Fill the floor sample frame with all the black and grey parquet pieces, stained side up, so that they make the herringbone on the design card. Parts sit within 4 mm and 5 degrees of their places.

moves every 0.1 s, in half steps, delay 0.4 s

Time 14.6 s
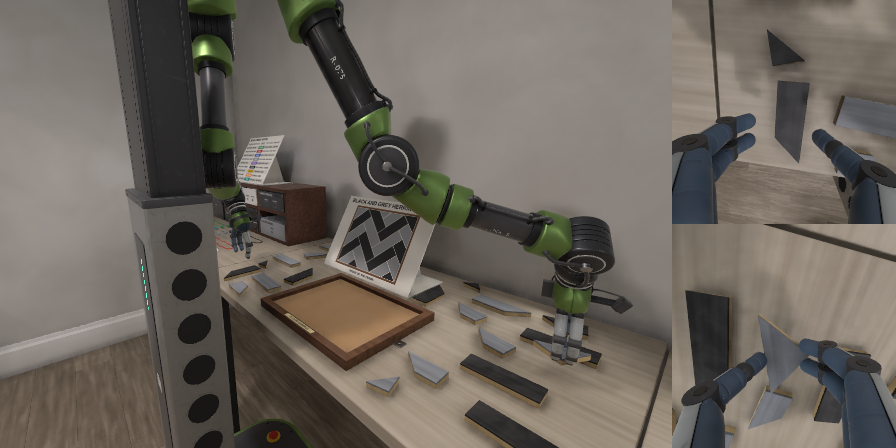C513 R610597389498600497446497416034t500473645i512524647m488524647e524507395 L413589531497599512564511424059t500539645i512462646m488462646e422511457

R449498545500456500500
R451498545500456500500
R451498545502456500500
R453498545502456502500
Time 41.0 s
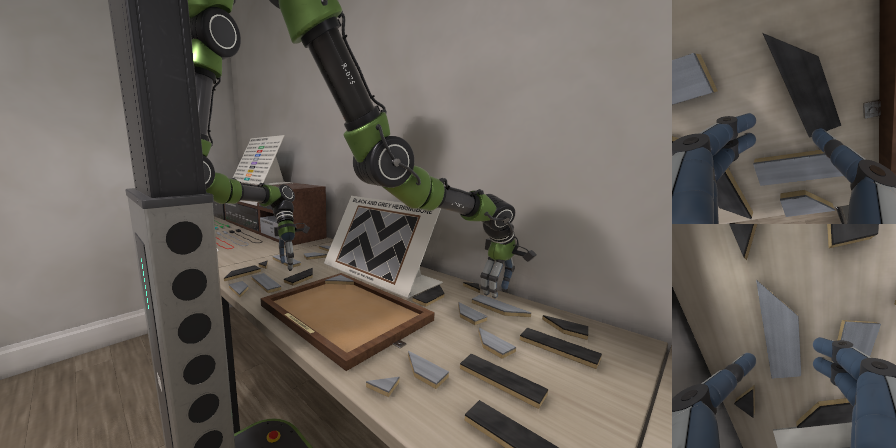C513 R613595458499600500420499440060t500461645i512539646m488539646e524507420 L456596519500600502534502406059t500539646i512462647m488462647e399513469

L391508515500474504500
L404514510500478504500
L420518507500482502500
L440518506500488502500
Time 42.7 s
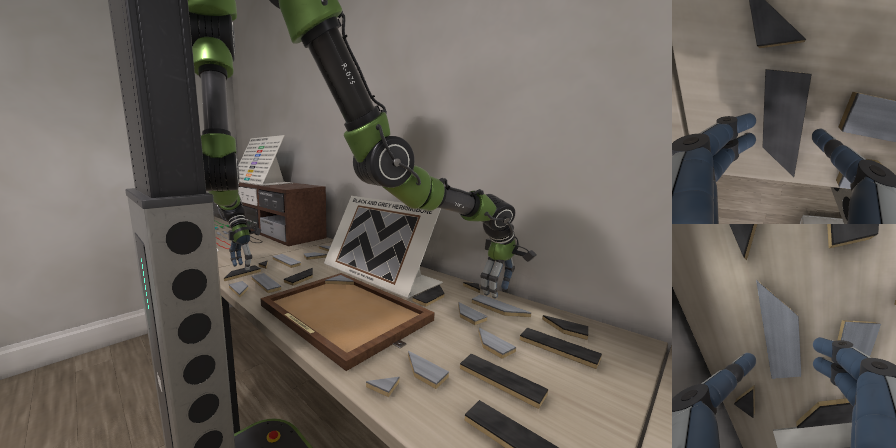C513 R613595458499600500420499440060t500461645i512539646m488539646e524507420 L412602529498600502566503425059t500539646i512462647m488462647e421513464

hold
hold
hold
L498502500
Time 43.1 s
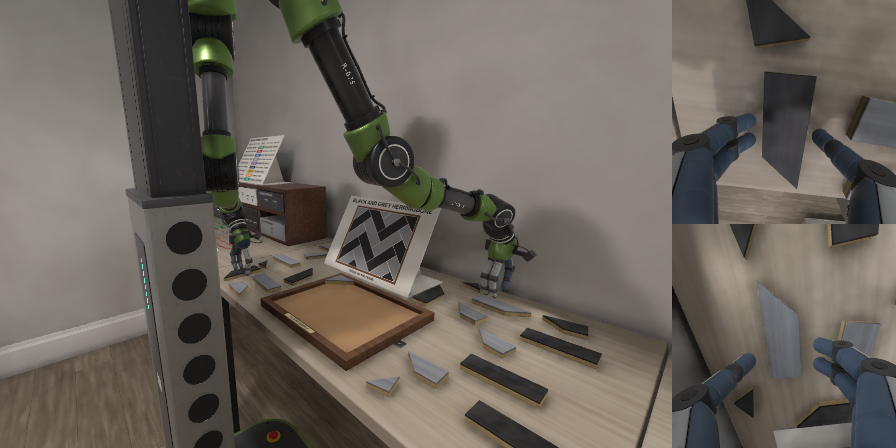C513 R613595458499600500420499440060t500461645i512539646m488539646e524507420 L412605529498600502565503424059t500539646i512462647m488462647e421514465

hold
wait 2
Lt500496500i500504500m500505500
Lt500495500i500505500
Lt500495500i500505500m500505500
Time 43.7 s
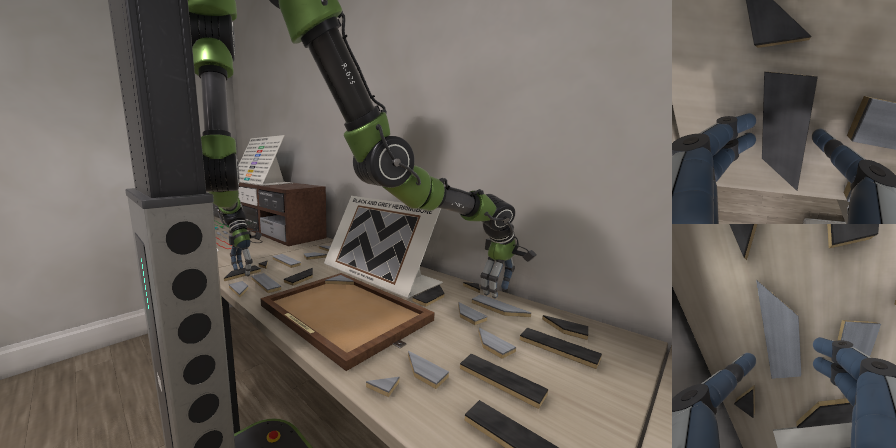C513 R613595458499600500420499440060t500461645i512539646m488539646e524507420 L412606530498600503565503424059t500539646i512462647m488462647e421514466

Lt500495500i500506500m500506500
Lt500494500i500506500m500506500
Lt500494500i500506500m500506500
Lt500499499i500502499m500501499
Lt500496499i500503499m500504499
Lt500493498i500506498m500506498
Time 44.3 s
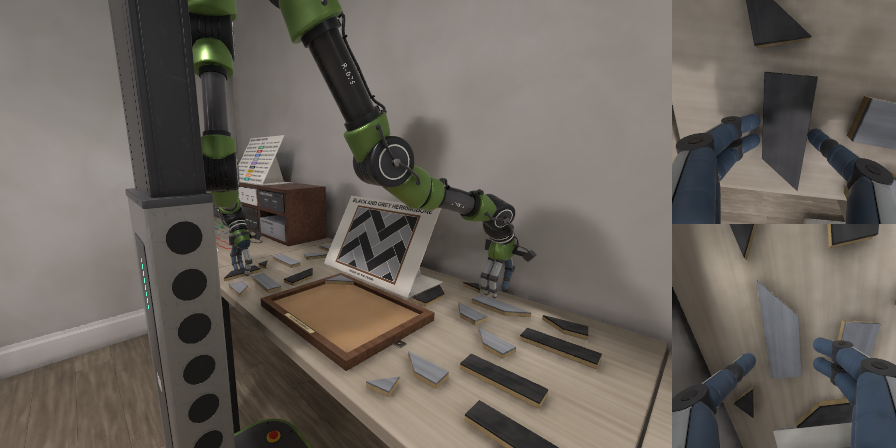C513 R613595458499600500420499440060t500461645i512539646m488539646e524507420 L412606530498600503565503424049t500534646i512467647m488468647e421514466

Lt500490497i500507498m500508498
Lt500490498
hold
Li500507499
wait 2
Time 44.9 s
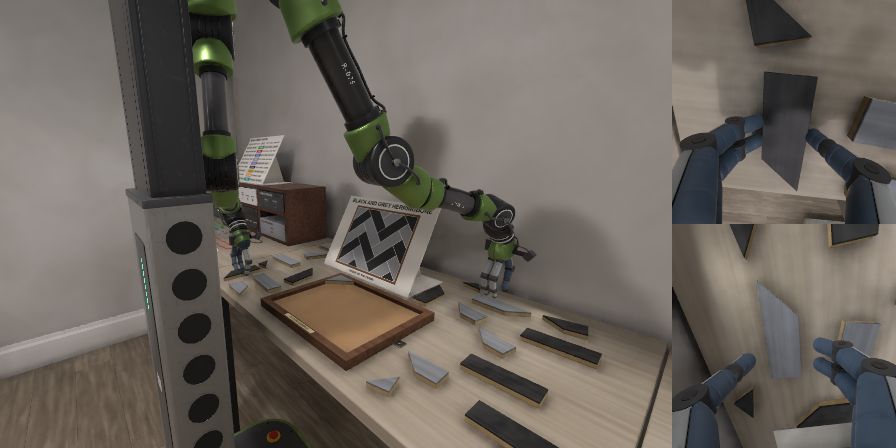C513 R613595458499600500420499440060t500461645i512539646m488539646e524507420 L412606530498600503565503424043t500531645i512471646m488471647e421514466

L500486500
L500474500
L500464500
L498464498
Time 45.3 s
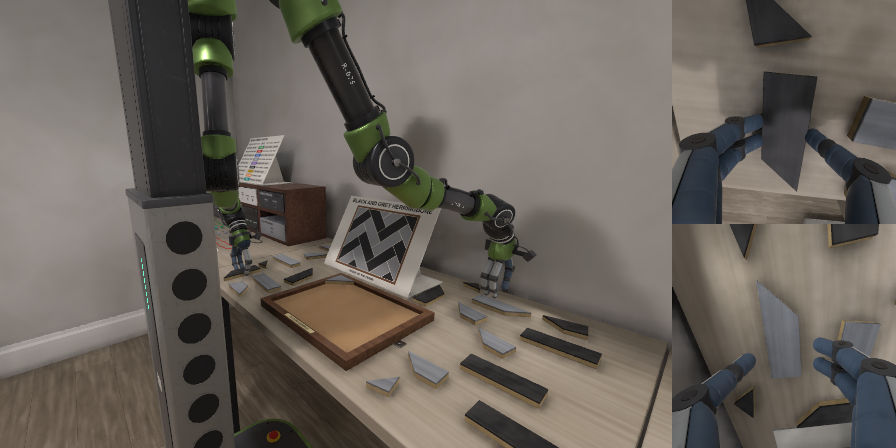C513 R613595458499600500420499440060t500461645i512539646m488539646e524507420 L412606530498600503565503424043t500531645i512471647m488471647e421514466

L498474500
hold
hold
hold
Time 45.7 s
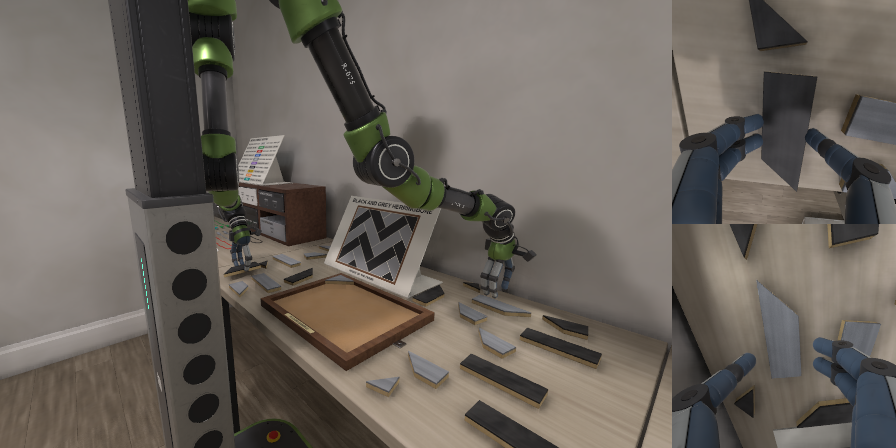C513 R613595458499600500420499440060t500461645i512539646m488539646e524507420 L412602530498600503565503424043t500531645i512471647m488471647e421513464

L508494500500502500500
L520486499500504500500
L538480498500508500500
L556480495500512500500
L576486493500518498500
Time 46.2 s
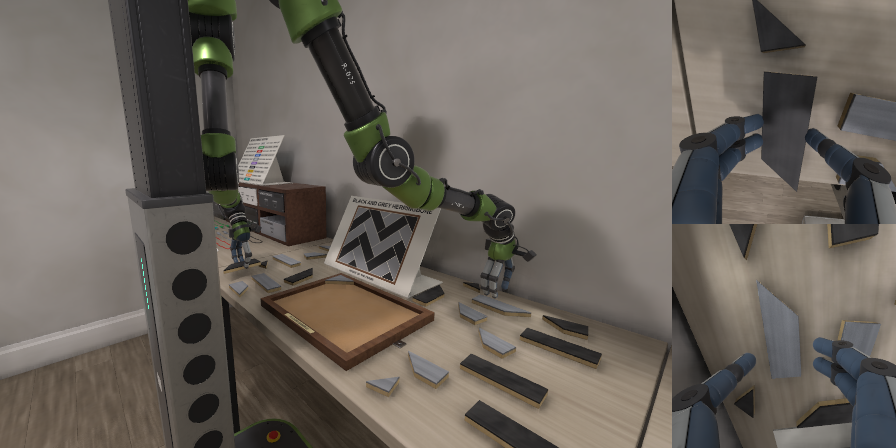C513 R613595458499600500420499440060t500461645i512539646m488539646e524507420 L412599530498600503565503424043t500531645i512471647m488471647e421513463

L590492491500522498500
L599496486500526498500
L605498480500528498500
L609498474500528498500
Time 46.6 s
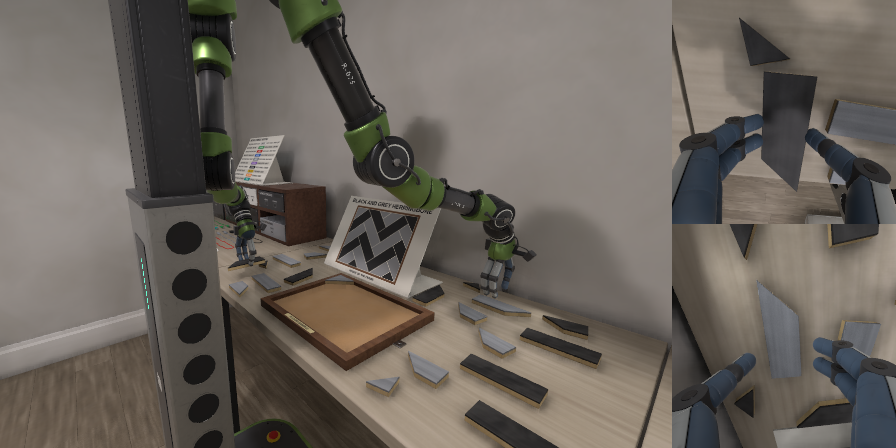C513 R613595458499600500420499440060t500461645i512539646m488539646e524507420 L418597529497600503562504422043t500531645i512471647m488471647e418512461

L610498469500528498500
L608500464498528498500
L606502458498528496500
L603500454500528496500
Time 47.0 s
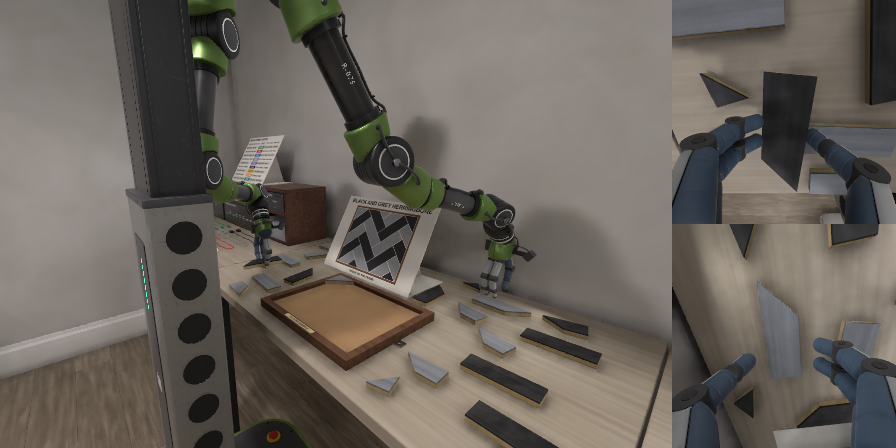C513 R613595458499600500420499440060t500461645i512539646m488539646e524507420 L435595527497600503550504413043t500531645i512471647m488471647e407512462

L601500448500526496500
L601498444500526498500
L599498440498528498500
L596498436498528498500
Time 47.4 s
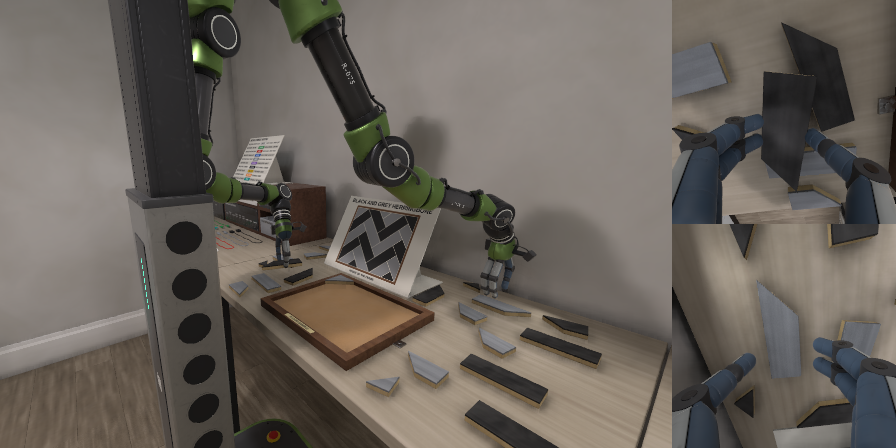C513 R613595458499600500420499440060t500461645i512539646m488539646e524507420 L452596522497600503536504407043t500531645i512471647m488471647e399514471

L594498432498528498500
L590498427498526498500
L582498427498526498500
L568502436498522498500
